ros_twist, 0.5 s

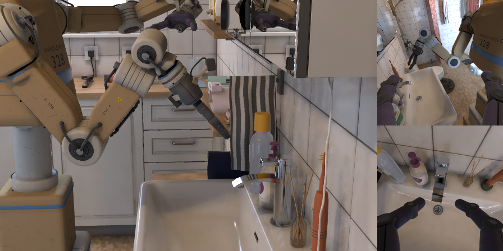R 487 -299 1123, 63 10 -77, 15 -99 -1, 47, tips 0 -32 146, 0 32 147. L 386 142 1304, -29 -94 -19, -95 31 -10, 126, tips 0 75 146, 0 -74 147. Camera 363 -1427 1426, 5 97 -25, 100 -5 0

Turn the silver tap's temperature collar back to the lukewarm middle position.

finished: true
